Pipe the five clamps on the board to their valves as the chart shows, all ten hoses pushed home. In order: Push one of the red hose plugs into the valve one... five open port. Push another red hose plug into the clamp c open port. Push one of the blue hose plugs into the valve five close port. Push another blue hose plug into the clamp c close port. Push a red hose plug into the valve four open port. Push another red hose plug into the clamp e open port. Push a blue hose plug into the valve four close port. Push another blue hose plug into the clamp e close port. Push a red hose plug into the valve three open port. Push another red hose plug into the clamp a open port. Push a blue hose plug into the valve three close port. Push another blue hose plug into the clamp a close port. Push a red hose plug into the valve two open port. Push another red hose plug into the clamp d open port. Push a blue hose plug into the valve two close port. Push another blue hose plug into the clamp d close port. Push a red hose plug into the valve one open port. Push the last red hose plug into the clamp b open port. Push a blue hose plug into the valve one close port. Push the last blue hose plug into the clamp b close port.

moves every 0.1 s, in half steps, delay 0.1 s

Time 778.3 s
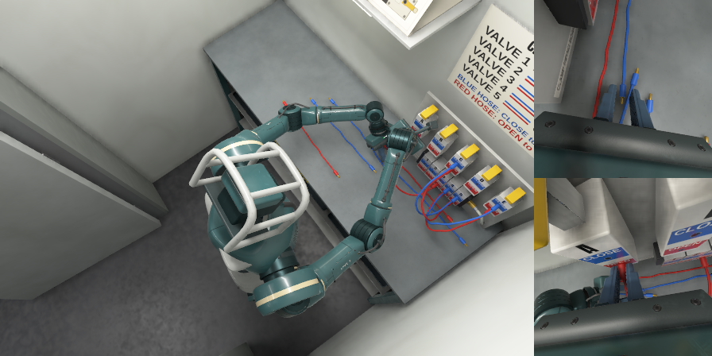C569 R593791395541579545556518419012e545779307 L582837388531582452415500447022e490796417

L527500458
L512500479500500500500
L504498493
hold
hold
R497500498499500502513
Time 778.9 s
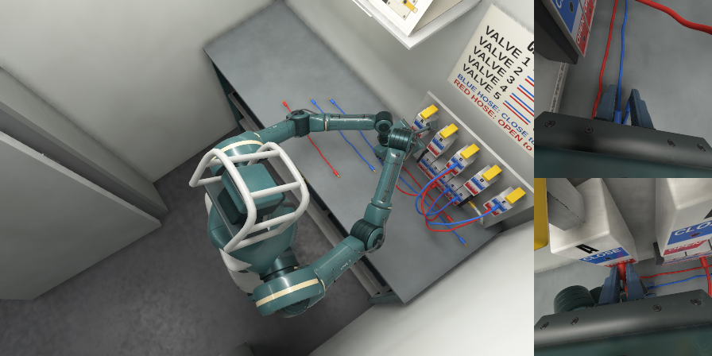C569 R593791395541579545556518419012e545779307 L586837382531582452415501447022e494796414

hold
R498500499
hold
R500500500 L497502501500502500496
R496494495 L483506502500508500500
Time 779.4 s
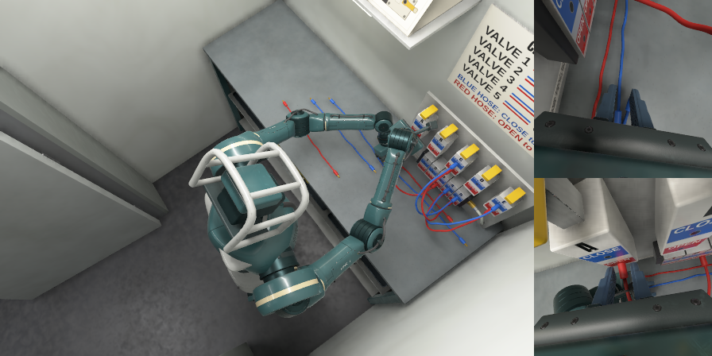C569 R592791395540580545556518419025e545778307 L585837382531582452415501447022e494796414

R488486489501498498500 L471514502499514502500
R474478481505494496500 L468522503497514501500
R463470472507488492500 L474528501498512499500
R448464466511478488500 L485528498500508500500
R436464459516470484500 L496528500
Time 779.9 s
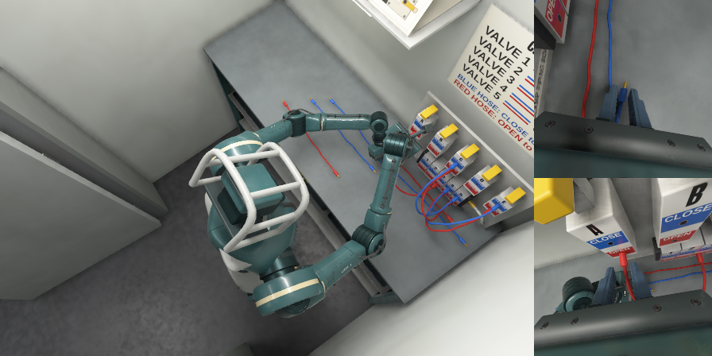C569 R586785390541576551562518424025e547786299 L579842383525581448410500457018e490798415

R431470456517466482500 L500526500
R432476459517462482497 L500520500
R434486462513458485500 L497516501
R441498466508454486500 L498516499501500503482
R446508469504452489500
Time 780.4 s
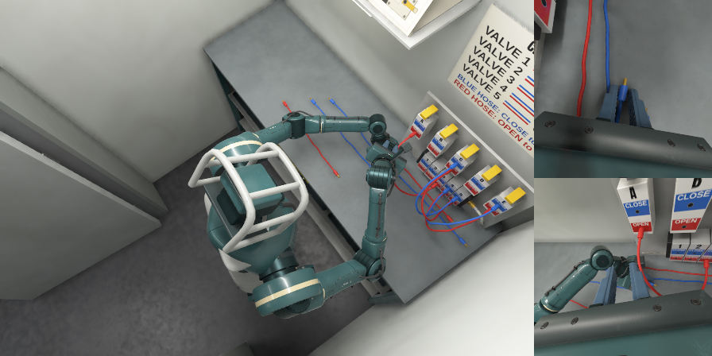C569 R567778378529561574587515453022e547799283 L579845383526581447410501457018e490799414

R451516469502452492500
R451518469500452491500
R451520469500452491500
R451520469500452491500
R451520469498452492500
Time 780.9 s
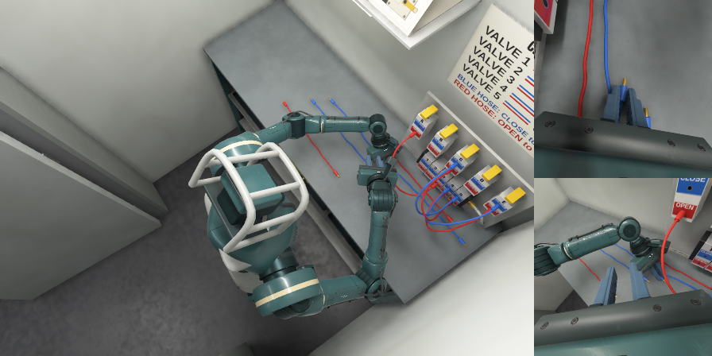C569 R553783369499558582600507497022e546804270 L579845383526581448410501457012e490799414

R456516472498456492500
R461516475500460493500
R471512481500470496500
R484508488499482497500
R493504496
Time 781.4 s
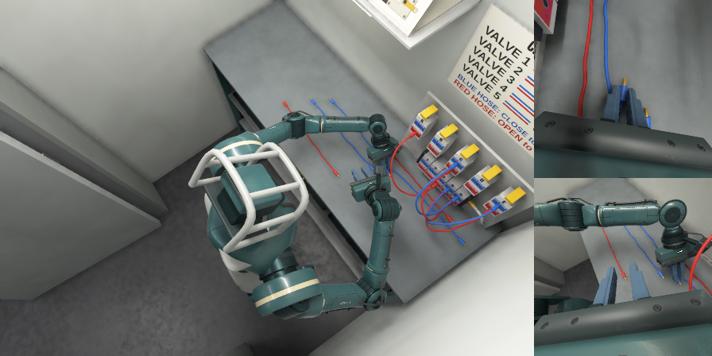C569 R542786362474559577595500532022e546805265 L579845383526581448410501457012e490799414

hold
hold
hold
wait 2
R503502502
hold
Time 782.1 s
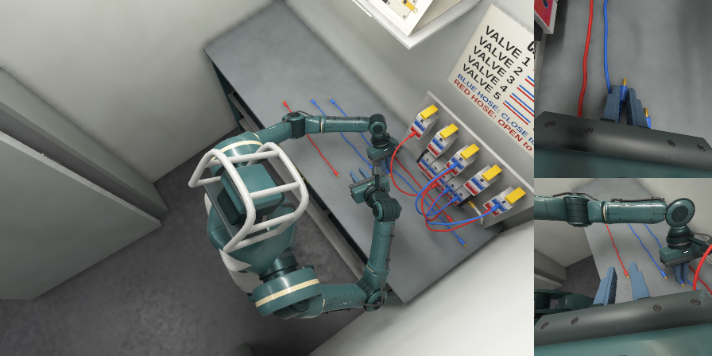C569 R542787362473559576594500533022e546805265 L579845383526581448410501457012e490799414

hold
R502500501
hold
L494512499
L493504496
L491496492
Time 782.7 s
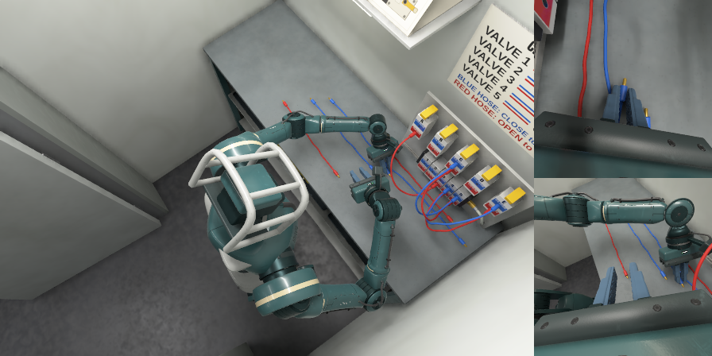C569 R542787362473559576594500533022e546805265 L579845382526581448410501457012e490799414

L488496489
L489500487
L493502492
L498504499500500500510
L502502501500500500508
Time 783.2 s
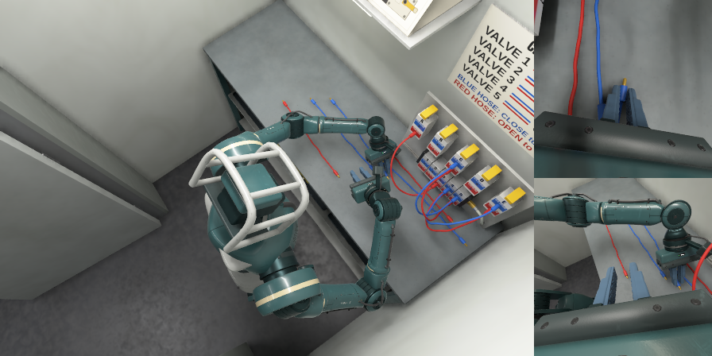C569 R542787362473559576594500533022e546804265 L576845380524582448409500457012e489800415

L500500500
hold
L500502500
L499508502
L499514502
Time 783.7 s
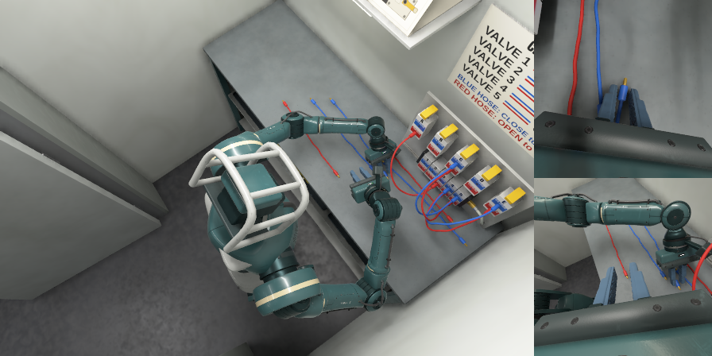C569 R542787362473559576594500533022e546804265 L576846380524582448409500458019e489800414

L501510503
L500506500500500500481
hold
hold
hold
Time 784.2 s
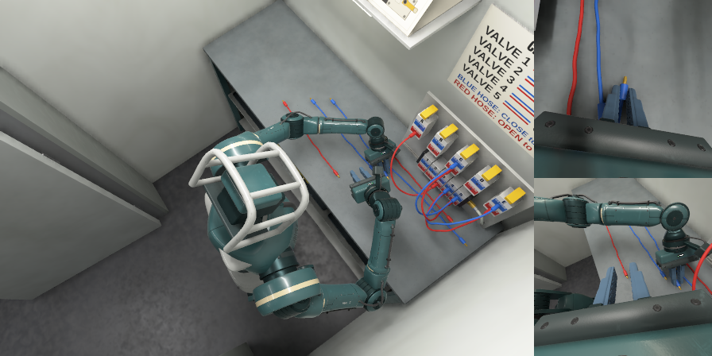C569 R542787362473559576594500533022e546805265 L576846380525581447409500458011e488801414

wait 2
L500498500
L499488502499498502500
L499474502494494503500
L498466503486490504500
L498470508477484508500
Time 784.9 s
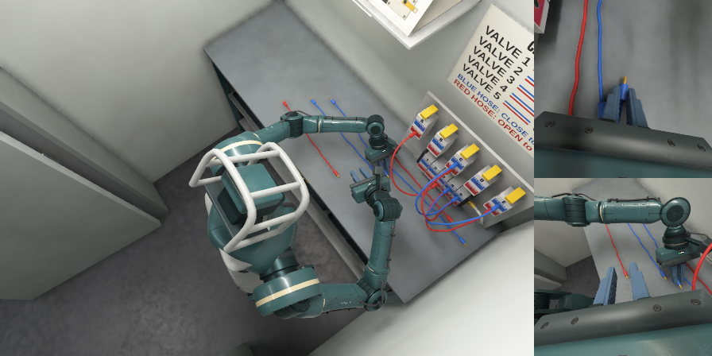C569 R542787362473559576594500533022e546805265 L576842381525579445412496454011e488800416

L498478512470478513500
L497482514464472514500
L495486513462470515500
L495488513460470514500
L497488514459470516500e475514504
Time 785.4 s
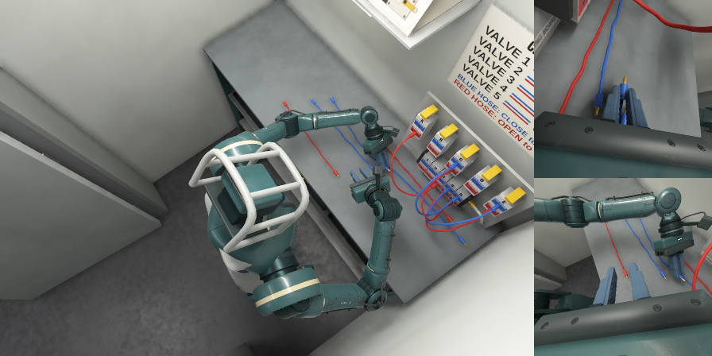C569 R542787362473559576594500533022e546804265 L575837384533561428428467439011e482804416

L497488514461472517500
L496488516462472515500
L494488515462470515500
L496488516462470515500
L497488514462470515500
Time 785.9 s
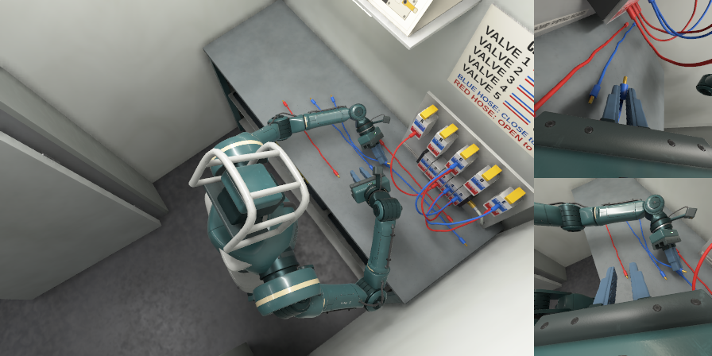C569 R542787362473559576594500533022e546804265 L574834388548538421453435440011e474809416

L497488514460470514500
L494488515460470514500
L494490515462470515500
L494490515462470515500
L497490514462470515500
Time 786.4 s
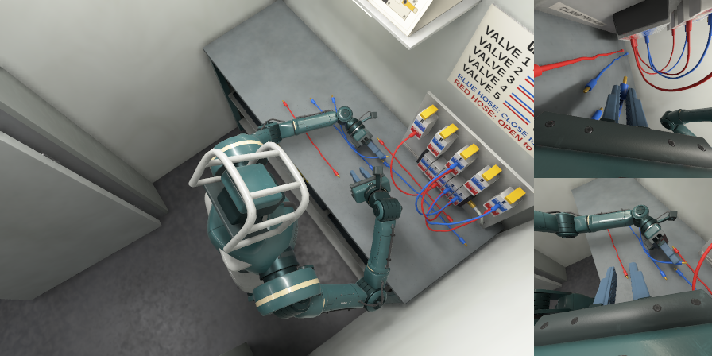C569 R542787362473559576594500533022e546804265 L572830392567517428479411460011e463815413

L506490506462472515500
L519492495464474514500
L542496475468476512500
L563498458472478509500
L582498437475480507500e553512452
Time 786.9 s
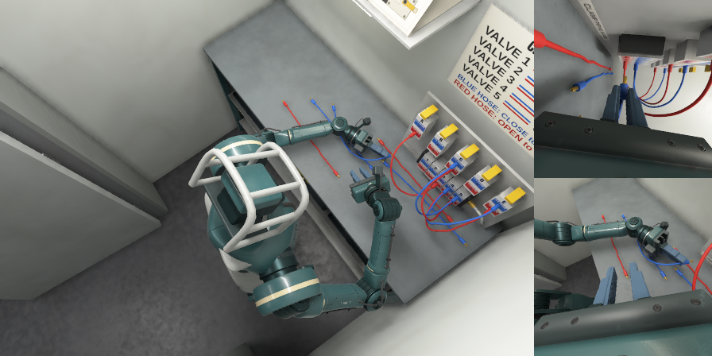C569 R542787362473559576594500533022e546804265 L581829388582504443497401488011e463821405

L592496424477480503500
L587492416478478499500
L576486415478478494500
L564476421480478491500
L550470429483480490500
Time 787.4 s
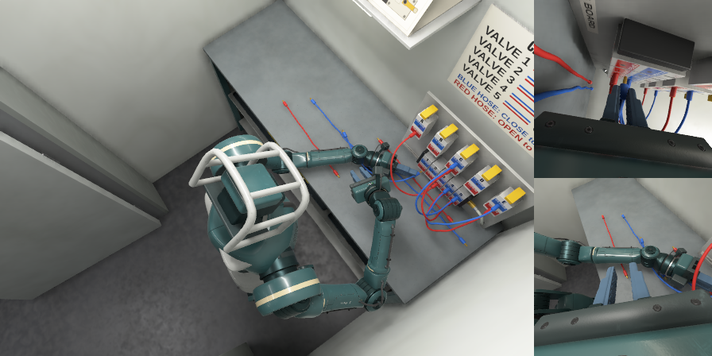C569 R542787362473559576594500533022e546804265 L603825367591490460494401509011e479824382

L536470445488484493500
L525474461491490495500
L515480478
L507488488
L503494495500500500500
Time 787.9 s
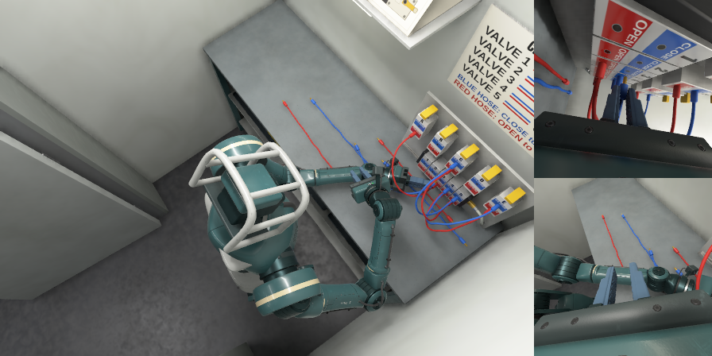C569 R542787362473559576594500533022e546804265 L610819357594484468488402515011e484823370

hold
hold
L500500500
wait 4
L504500500
L509500500
L508500502
